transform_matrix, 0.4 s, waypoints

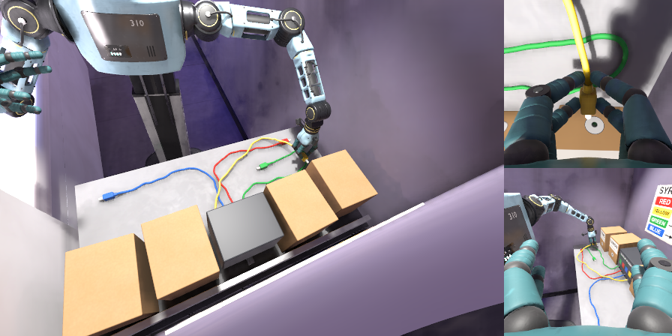R 353 -164 1307, -4 100 -7, 100 4 -2, 112, tips 19 -66 131, 19 66 131, -19 66 131, -19 -66 131. L 363 601 922, 12 2 -99, -23 97 -1, 4, tips 19 9 132, 19 -11 132, -19 -15 130, -19 16 130. Base. Camera 845 166 1689, -48 22 -85, 21 97 13
right matrix: 0.014 0.999 -0.036 0.353 0.072 0.035 0.997 -0.164 0.997 -0.016 -0.071 1.307; gripper: 0.112; thumb: 0.019 -0.066 0.131; index: 0.019 0.066 0.131; middle: -0.019 0.066 0.131; ring: -0.019 -0.066 0.131
left matrix: -0.965 -0.230 0.125 0.363 -0.228 0.973 0.023 0.601 -0.127 -0.007 -0.992 0.922; gripper: 0.004; thumb: 0.019 0.009 0.132; index: 0.019 -0.011 0.132; middle: -0.019 -0.015 0.130; ring: -0.019 0.016 0.130
base: 0.000 0.000 0.000

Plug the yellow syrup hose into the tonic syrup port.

right matrix: 0.013 0.999 -0.037 0.353 0.071 0.036 0.997 -0.165 0.997 -0.015 -0.070 1.307
left matrix: -0.968 -0.215 0.128 0.376 -0.213 0.977 0.031 0.623 -0.131 0.002 -0.991 0.909; gripper: 0.000; thumb: 0.019 -0.028 0.104; index: 0.019 0.038 0.085; middle: -0.019 0.032 0.091; ring: -0.019 -0.031 0.092
